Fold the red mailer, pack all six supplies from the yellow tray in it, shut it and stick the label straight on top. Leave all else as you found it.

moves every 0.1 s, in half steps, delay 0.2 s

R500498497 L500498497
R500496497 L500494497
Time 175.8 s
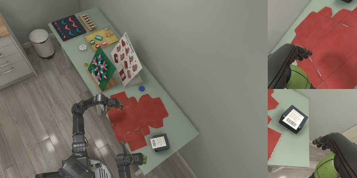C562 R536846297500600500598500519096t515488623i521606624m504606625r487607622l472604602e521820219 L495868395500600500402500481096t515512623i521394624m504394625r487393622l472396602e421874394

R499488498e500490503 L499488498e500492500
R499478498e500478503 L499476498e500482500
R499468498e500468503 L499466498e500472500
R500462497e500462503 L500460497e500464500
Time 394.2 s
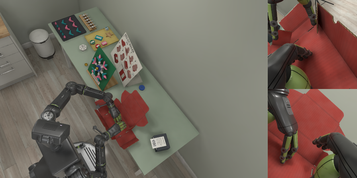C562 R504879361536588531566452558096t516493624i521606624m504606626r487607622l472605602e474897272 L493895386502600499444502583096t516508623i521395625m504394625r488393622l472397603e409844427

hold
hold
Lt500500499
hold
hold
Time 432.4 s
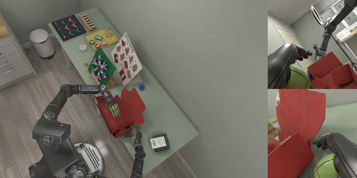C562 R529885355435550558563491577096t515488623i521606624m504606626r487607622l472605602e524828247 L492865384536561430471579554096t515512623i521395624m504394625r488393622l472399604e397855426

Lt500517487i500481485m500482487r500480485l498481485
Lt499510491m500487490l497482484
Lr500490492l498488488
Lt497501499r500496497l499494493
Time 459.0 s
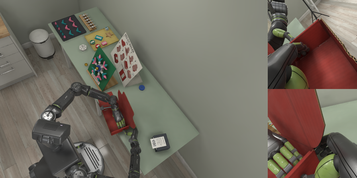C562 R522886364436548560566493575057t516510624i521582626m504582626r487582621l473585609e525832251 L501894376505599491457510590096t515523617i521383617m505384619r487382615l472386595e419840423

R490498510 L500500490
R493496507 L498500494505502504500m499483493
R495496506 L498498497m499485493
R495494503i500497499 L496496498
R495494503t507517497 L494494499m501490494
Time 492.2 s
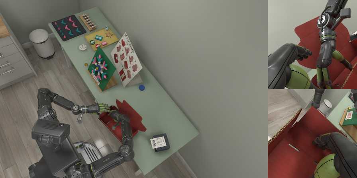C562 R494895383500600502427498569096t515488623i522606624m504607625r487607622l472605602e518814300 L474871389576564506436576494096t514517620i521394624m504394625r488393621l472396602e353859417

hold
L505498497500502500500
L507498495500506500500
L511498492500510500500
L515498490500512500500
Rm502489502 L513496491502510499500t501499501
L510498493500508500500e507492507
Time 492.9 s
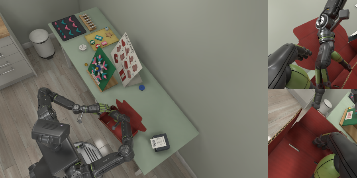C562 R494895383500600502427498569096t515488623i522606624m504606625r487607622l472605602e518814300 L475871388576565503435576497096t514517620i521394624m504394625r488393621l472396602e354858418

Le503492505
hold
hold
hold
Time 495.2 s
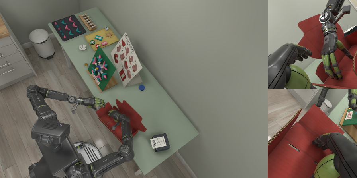C562 R494895383500600502427498569096t515488623i522606624m504606625r487607622l472605602e518814301 L462873401571570493430571506096t516511623i521396624m504395625r488395622l473399604e338845415

L510452517503512518500t500494500i500505500m500505500r499505500
Rm501488503 L509464509502510513500t500495500m500505500r500505500
L503480505t500492501i500504501r500504500
L501490502t500499500i500501500m500501500
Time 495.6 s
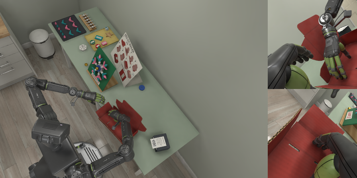C562 R494895383500600502427498569096t515488623i522606624m504607625r487607622l472605602e518814301 L462863405559580488422561515083t515502625i521405625m504403625r487402621l472404607e341826421

Li501500500m500501500
hold
Li500499500
hold
L499498496
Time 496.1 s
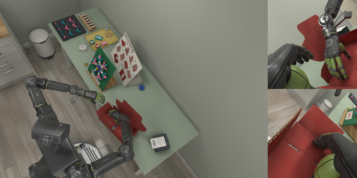C562 R494894383500600502427498569096t515488623i522606624m504606625r487607622l472605602e518814300 L462862406558581487421559517079t515500625i521406626m504406625r487405621l472404607e342824422

L501498494
hold
hold
Rm501488502
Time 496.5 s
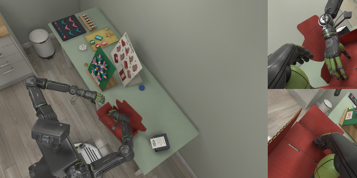C562 R494894383500600502427498569096t515488623i522606624m504606625r487607622l472605602e518814300 L462862406558581487421559517079t515500624i521406626m504406625r487405621l472404607e342824422

hold
hold
hold
hold
Rm501489502
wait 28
Rm502489502
hold
hold
hold
Rm501489502
hold
hold
hold
hold
hold
hold
hold
hold
R499510491492500496500 L504498499498496504500i500499500r500501500
R499506491 L510500500496492508500t500495500i500502500m500502500r500503500l501502501e512486506
R499502491495502496500m501489502 L512500499494492509500t500498500i500503500m500503500
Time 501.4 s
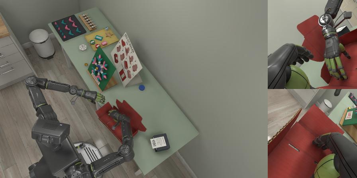C562 R494895383500600502427498569096t515488623i522606624m504606625r487607622l472605602e518814301 L462862406558581487421559516079t515500624i521406626m504406625r487405621l472404607e342824422

R497496490495502496500 L510500500493492507500t500490501i500505501m500503500e517472510
R499492491495504496500 L511496502493490507500t500499500i500503500m500503500r500503500l500502501
R504490488m500497500 L511500502493488510500t500496500m500501500r500502500e517488510
R510484483497502500500m500501500 L516502501491486511500t500502499i500499499m500502500r500503500l500502501e517506510
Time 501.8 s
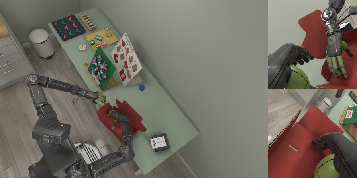C562 R493894382501600500429500570096t515488623i522606624m505599627r487607622l472605602e517812300 L465863407553584487417555509070t515494625i521409626m504409625r487408621l473406608e346818424

R521484475500502500500m499508499 L516506506489482513500t500498500i500499500l500502501e523504511
R533490464500502500500m499509499 L520502503489482513500t500490500i500505500m500505500r500504500l500503501e526490513
R541494454 L520502501489484513500t500496500i500503500m500501500e531484512
R544494452m500503499 L520502501489484513500t500488499i500508500m500504500r500503500l500503500e535478512
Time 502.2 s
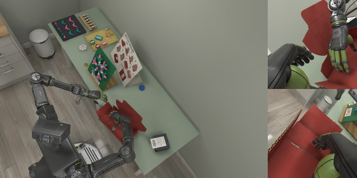C562 R497891378501600499430501571096t515488623i522606624m504601626r487607622l472605602e518809297 L468864408547587486412547496068t515493625i521410626m504411625r487411621l473409609e351815426

R541496451 L518502504489484513500t500500499i500501500m500501500r500502500e534474510
R540496452 L516502506489484513500t500502500i500501500l500501500e535470507
R536500457 L516504506489484513500i500501500m500503500r500503500l500502500e539470507
R533504460 L518502504490484514500t500501500i500501500m500501500r500501500e539474507
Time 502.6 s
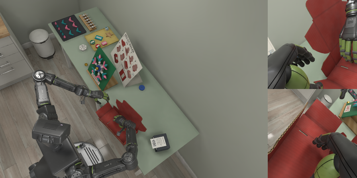C562 R506891368501600499430501572096t515488623i522606624m504606625r487607622l472605602e522808288 L472865409540590483409538482055t515485624i521416626m504414625r487414621l473413609e358811428

R528506468 L520502503490484514500t500497500r500503500l500503500e542472504
R522510472 L520506503489484513500t500488499i500505500m500502500r500503500l500503500e546466502
R517510478 L523506505489484513500t500496500i500502500m500502500r500503500
R511510485 L525510507489484513500t501489498i500507499m500505499r500502500l500502500
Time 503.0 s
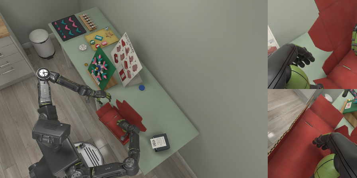C562 R513892361501600499430501572096t515488623i522606624m504606625r487607622l472605602e524810280 L476866410533592480409526468055t515486624i521417626m504416625r487417621l473416609e366805430

R507512490 L525518504489482513500t500505501i500501500m500504500
R504510495 L526520506490482510500i500501500m500503500r500502500e553484499
R500512497 L526522506490482510500t499507501e554482496
R499514498m499499501 L525520507490482510500m500501500l500501500e549488497
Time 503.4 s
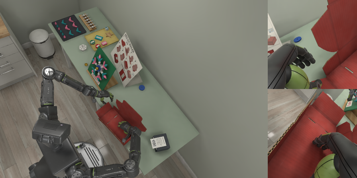C562 R515894358501600499430501572096t515488623i522606624m505607625r487607622l472605602e525811278 L481870412527593476412514455044t515480624i521422625m504420625r488420621l473418609e376799430

R500516497 L521516505491484509500
R500518497 L517512503495488506500
Rm498498502 L510508500498492504500
L504502499
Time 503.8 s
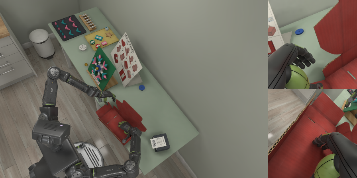C562 R516895358500600501430499572096t515488623i522606624m505608624r487607622l472605602e525813277 L486874413524593473417505444048t515485625i521421625m504422625r488421621l473419609e387797429

L500500500500500500500
Rm497497502
hold
Rm497497503
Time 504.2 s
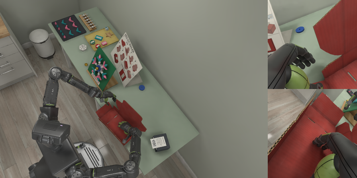C562 R516895359499600502430498572096t515488623i522606624m505607624r487607622l472605602e525814277 L487875413524593472419504442048t515485625i521421625m504422625r488421621l473419609e389797429

L500498500
Rt501500500m497497503
Rm496497502
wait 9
Rm496497501
hold
hold
Rt500501500m496497502
hold
Rt499501500
hold
hold
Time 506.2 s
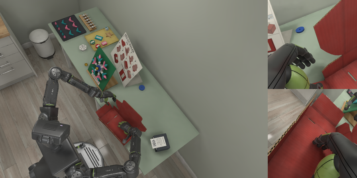C562 R515895358499600502430498571096t515488623i522606624m504607625r487607622l472605602e525814277 L487875413524593472419504442048t515485625i521421625m504422625r488421621l473419609e389797429

hold
hold
hold
hold
Rt501500500
hold
hold
Rm496496502
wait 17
Rm497497503
hold
hold
hold
Rm497497501
hold
hold
hold
hold
hold
hold
hold
Rm497497501
hold
hold
hold
Rt499500500
hold
hold
hold
hold
hold
hold
hold
hold
hold
Rm497497502
hold
hold
hold
hold
hold
hold
Rm496497503
hold
hold
hold
hold
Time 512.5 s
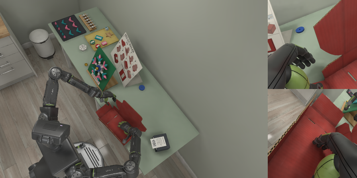C562 R515894358499600502430498571096t515488623i522606624m504606626r487607622l472605602e525814277 L487875413524593472419504442048t515485625i521421625m504422625r488421621l473419609e389797429

Rm497497501
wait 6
R503520498 L502504499
R503522498m497497501 L504512495
L509518491e520504501
L512522489501498502500e529500496
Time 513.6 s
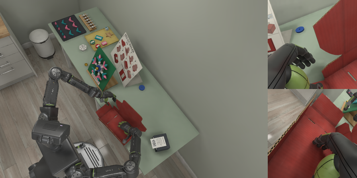C562 R515895359499600502430497571096t515488623i522606624m504607625r487607622l472605602e525814277 L487876413524593472419504442048t515485625i521421625m504422625r488421621l473419609e389797429

R503522498m496496502 L511524487e527506500
Rt501500500 L510526486e521516502
L511524487e520520503
L509526489501498502500e518520502
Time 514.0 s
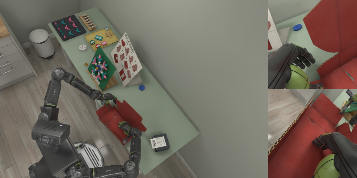C562 R515895358499600502430497571096t515488623i522606624m504607625r487607622l472605602e525814277 L489880410523593473419503441048t515485625i521421625m504422625r488421621l473419609e394798429

L502514486502498503500e513510501
L494508482501500504500
Rt500501500 L488500479499500506500
Rm495495503 L481496477500500507500
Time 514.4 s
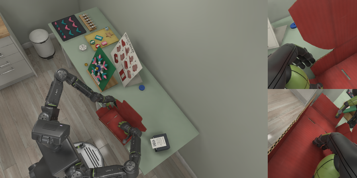C562 R515895359499600503430497571096t515488623i522606624m504607625r487607622l472605602e525814277 L490885408522594474419503441048t515485625i521421625m504422625r488421621l473419609e398802430

Rt501502500 L479494478
Rt501504501 L481498477500502503500i500501500
L484502474500504500500
Rt501504502 L486502473503506498500i500503500e502498499
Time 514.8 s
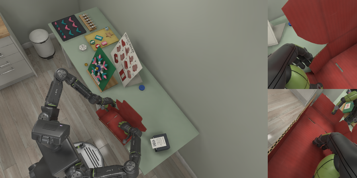C562 R516895358499600503430497571096t515489622i522606624m504607625r487607622l472605602e525814277 L486884403519595474419500441049t515485625i521420625m504422625r488421621l473419609e398800429

Rt501504501m495494503 L490504473502508496500e508496497
Rt501503501 L495504469501510494500e507502500
Rt500502500 L497506468503510493500i501503500e507508500
L502506469501510492500i501503500e510512500
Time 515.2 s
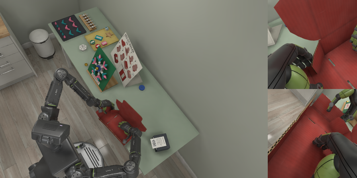C562 R516895358499600503430497571096t516490623i522606624m504607625r487607622l472605602e525814277 L484885397520595475417503445049t515485625i521421625m504422625r488421621l473419609e398800429

Rt500502500m495494502 L508506470500512493500e514508500
Rm496493502 L513504474499512491500e521500495
L515506477499510491500e526496491
L518504477499510491500e527494490
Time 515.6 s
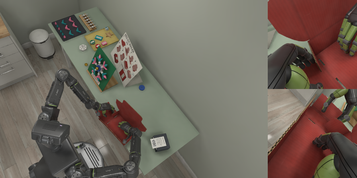C562 R515895358499600503430497571096t515491623i522606624m504607626r487607622l472605602e525814276 L484886390523594474413508452048t515485625i521423626m504422625r488421621l473419609e400802429

L521504481499510491500e530492491
Rt501502501 L523504484497508490500e532492490
L525502487497506492500i500499500e529494489
L525500490497504495500e526496489
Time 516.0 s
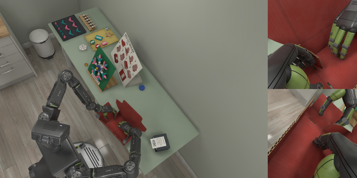C562 R515895358499600503430497571096t515490623i522606624m504607625r487607622l472605602e525814277 L488887385527592471410514458047t515485625i521424625m504422625r488421621l473419609e406800427

Rt500502500 L524498495497504495500i499498500e520496491
Rm496494502 L522498499e514496492
L513498501499502498500e509498496
Li500499500e502500499
